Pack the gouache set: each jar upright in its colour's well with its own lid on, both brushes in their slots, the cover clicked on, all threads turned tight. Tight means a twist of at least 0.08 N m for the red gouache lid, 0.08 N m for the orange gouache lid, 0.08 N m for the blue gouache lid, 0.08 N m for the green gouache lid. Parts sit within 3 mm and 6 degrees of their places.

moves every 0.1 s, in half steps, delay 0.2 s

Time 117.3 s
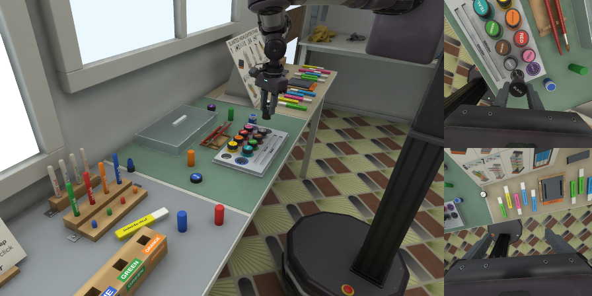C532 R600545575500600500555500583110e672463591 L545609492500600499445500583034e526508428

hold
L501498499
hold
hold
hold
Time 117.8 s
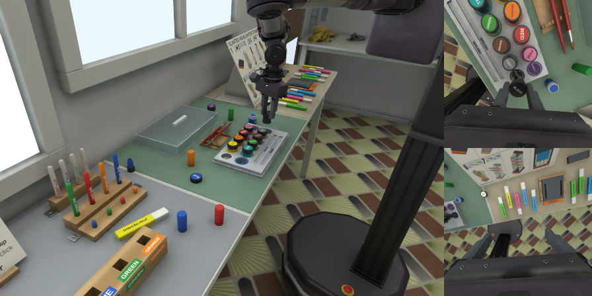C532 R600545575500600500555500583110e672463591 L545612492500600500444500583034e525510429

L500500497
hold
L501500499
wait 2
L501502499
L503526497
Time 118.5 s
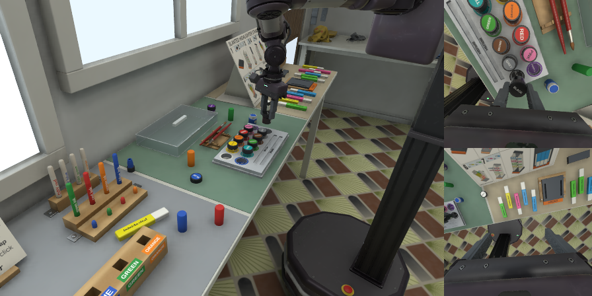C532 R600545575500600500555500583110e672463591 L545612492500600500444500583034e525510429

L504550496
L503554494
L500542497500500500510
L501522499500500500507
hold
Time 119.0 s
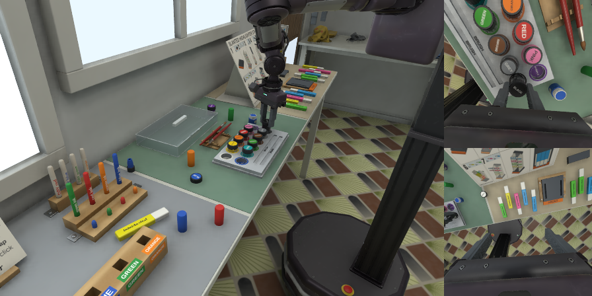C532 R600545575500600500555500583110e672463591 L545621492500600500445500583034e525515431

hold
hold
hold
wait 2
L503464500
L503432500e498468486
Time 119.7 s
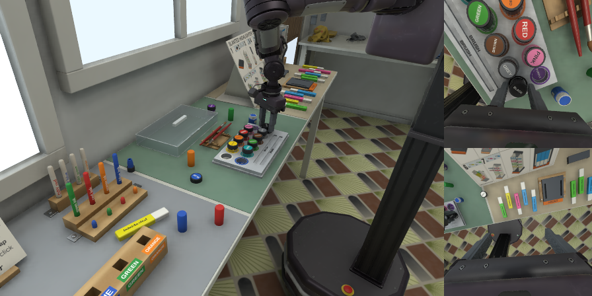C532 R600545575500600500555500583110e672463591 L545624492500600500445501583041e525516432

L501436499e499468490
L494456503500500500503
L456480535
L416496569500498500507
L397500586500494500500e492498575
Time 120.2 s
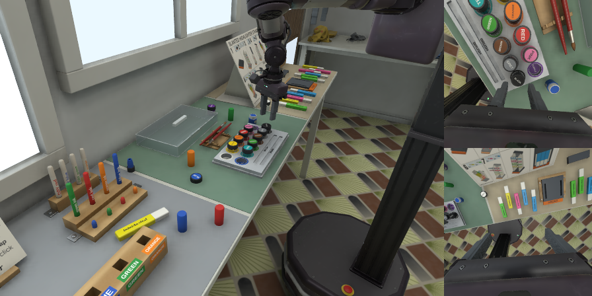C532 R600545575500600500555500583110e672463591 L544612492500600500444500583041e525510429

L394502589500494500500e496496582
L396502587500494500500e502500593
L399500585501494501500
L406498578501496501500
L413504568500496503500e525510610
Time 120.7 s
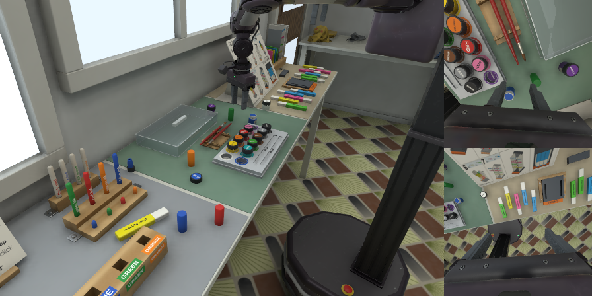C532 R599545575500600500555500583110e671463592 L517612514501600500441501581048e524510449

L427512556500496503500e535516601
L449522542e536530584
L472524520501498501500
L488512505
hold
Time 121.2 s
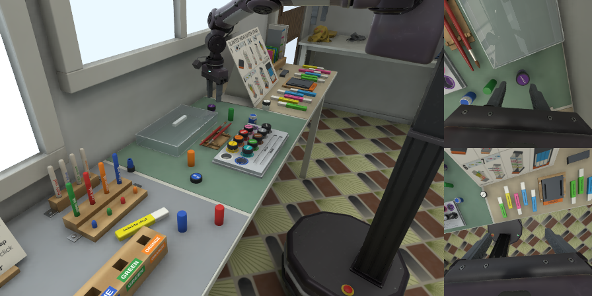C532 R600545575500600500555500583110e672463591 L496615532501600500438501579048e531514474

L503500494
hold
L503510497
L504528496
L504538496
